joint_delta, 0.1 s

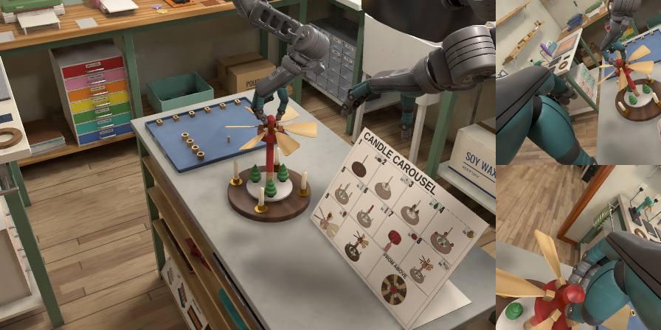R joints 62 30 -93 122 25 -100 106, 412 -46 271, 0 0 -100, 96 -27 0, 23, tips 13 26 124, 24 64 126, 7 64 126, -11 43 56. L joints 43 103 -48 120 137 -53 -62, 400 344 460, 7 -16 -98, -40 90 -18, 96, tips 15 12 123, 21 -106 124, 4 -106 125, -13 -107 122. Torso joints 687. Base. Camera 1013 968 956, -38 -72 -58, -88 47 -1

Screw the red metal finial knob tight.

R501499500501503497494510t501494500i500508500m500509500r500500501 B500500500
